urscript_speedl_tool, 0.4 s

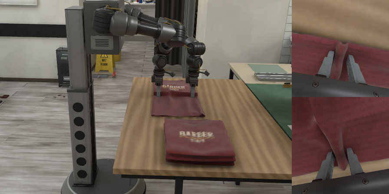R 88 679 1861, 0 100 0, -3 0 -100, 30. L 295 678 1853, 0 100 0, -3 0 -100, 30. Base. Camera 695, 1 35 94, 100 -2 0

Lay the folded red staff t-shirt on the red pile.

speedl(in_tool([-0.001, -0.011, 0.000, 0.00, 0.01, 0.00]), a=5) # right
rq_move(200) # right
speedl(in_tool([0.002, -0.011, 0.001, 0.00, 0.00, 0.00]), a=5) # left
rq_move(199) # left
set_base([0.000, 0.000, 0.000])
